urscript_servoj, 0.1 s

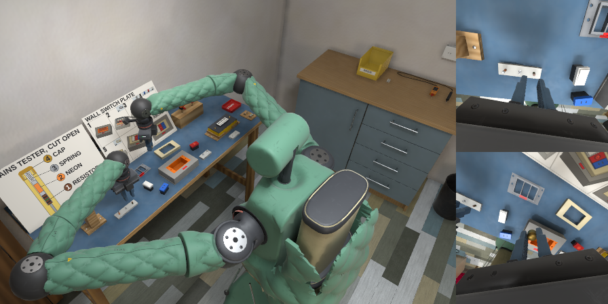R joints 102 19 -88 99 -78 93 -145, 707 110 993, 0 0 -100, 72 -69 0, 18. L joints 116 63 -115 125 98 -82 59, 621 305 886, 0 0 -100, 0 -100 0, 22. Torso joints 507. Camera -308 646 1987, 51 -52 -69, -72 -70 0
servoj([1.7818, 0.3245, -1.5396, 1.7287, -1.3661, 1.6316, -2.5335]) # right
rq_move(213) # right
servoj([2.0271, 1.0957, -2.0099, 2.1856, 1.7114, -1.4288, 1.0369]) # left
rq_move(204) # left
set_torso([0.507])

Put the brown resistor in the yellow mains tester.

rq_move(226) # right
servoj([2.0093, 1.0891, -2.0228, 2.1911, 1.6881, -1.4047, 1.0496]) # left
